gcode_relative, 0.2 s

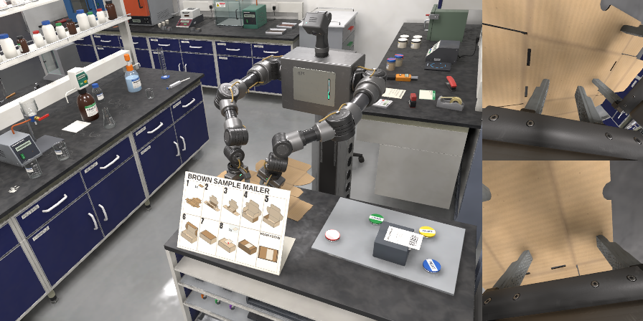R 622 -128 905, 0 1 -100, 99 -11 0, 110. L 584 -4 942, -17 -41 -90, -3 -91 42, 45. Base. Camera 1740 777 1995, -66 -52 -54, -57 82 -9

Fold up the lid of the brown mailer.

T1 G91 G1 X-0.4 Y-4.3 Z0.0 A0.1 B0.5 C-0.5 S110.0
